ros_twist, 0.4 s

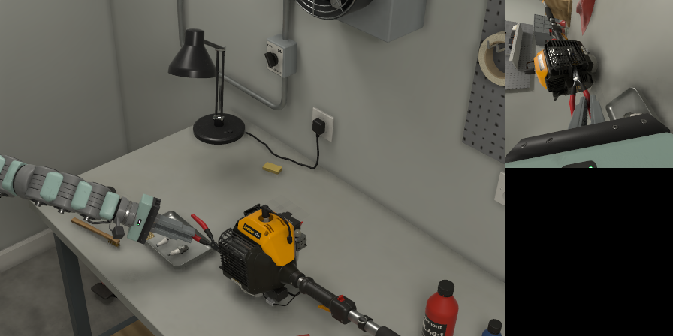R 537 410 101, 67 62 -40, -14 -42 -90, 9. Base. Camera 1712 -519 1379, -58 57 -58, 70 71 -1

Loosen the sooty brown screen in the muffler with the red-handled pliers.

twist: {linear: {x: -0.003, y: 0.001, z: -0.006}, angular: {x: 0.28, y: -0.03, z: -0.03}}
gripper: {position: 0.000}
cmd_vel: {linear: {x: 0.000, y: 0.000}, angular: {z: 0.000}}
